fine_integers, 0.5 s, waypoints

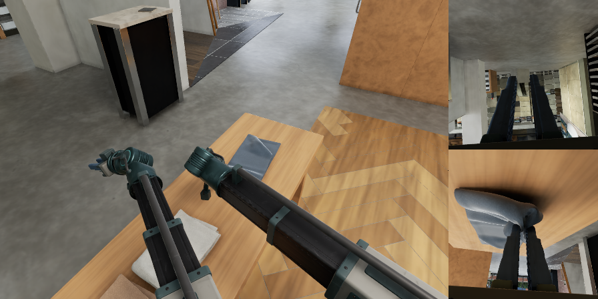R 735 73 523, 55 -36 -76, 55 84 0, 8. L 800 471 598, 63 64 -44, -71 70 -1, 18. Camera 98 204 1158, 76 -16 -63, -23 -97 -2
73545,7311,52277,6961,23456,-2602,797,80041,47070,59766,-7969,19035,4892,1801

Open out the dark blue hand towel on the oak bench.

72785,7930,50865,7147,24415,-2211,428,80066,46982,59798,-7873,19122,4834,1801
